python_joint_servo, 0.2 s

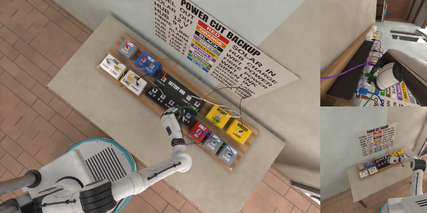R joints 13 44 94 -72 -80 2, 763 85 112, 78 37 -50, -37 92 10, 2, tips 24 49 176, 25 80 178, 9 64 89, -15 61 79, -31 59 72. Torso joints 487. Base. Camera 592 -3 1277, 7 13 -99, 86 -51 0
arm.servo_j([0.229, 0.760, 1.648, -1.259, -1.391, 0.029])
arm.gripper.move(0.002)
arm.move_thumb(0.024, 0.049, 0.176)
arm.move_index(0.025, 0.080, 0.178)
arm.move_middle(0.009, 0.064, 0.089)
arm.move_ring(-0.015, 0.061, 0.079)
arm.move_little(-0.031, 0.059, 0.072)
torso.move(0.487)
base.move(0.000, 0.000, 0.000)

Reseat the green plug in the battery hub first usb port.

arm.servo_j([0.228, 0.760, 1.647, -1.259, -1.392, 0.030])
arm.gripper.move(0.000)
arm.move_thumb(0.028, 0.075, 0.167)
arm.move_index(0.028, 0.056, 0.168)
arm.move_ring(-0.014, 0.061, 0.079)
arm.move_little(-0.030, 0.059, 0.072)
